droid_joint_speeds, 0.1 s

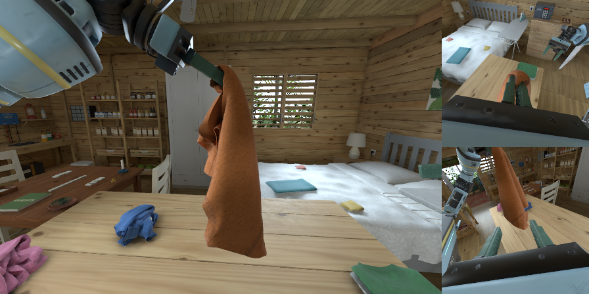R joints 34 119 5 107 12 52 -78, 461 -286 1245, 36 90 -24, 93 -37 0, 60. L joints 153 23 -72 60 127 -74 151, 560 38 1399, 29 -81 -51, -96 -23 -17, 5. Torso joints 381. Base. Head 5 12. Camera 217 8 1337, 97 9 -21, 9 -100 0

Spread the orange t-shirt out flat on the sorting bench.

[0.01, 0.00, 0.00, 0.01, 0.00, -0.01, 0.00, 0.46, -0.10, 0.05, -0.01, 0.27, -0.18, -0.13, -0.48, 0.94, 0.000, 0.000, 0.000, 0.00, 0.00, 0.00]
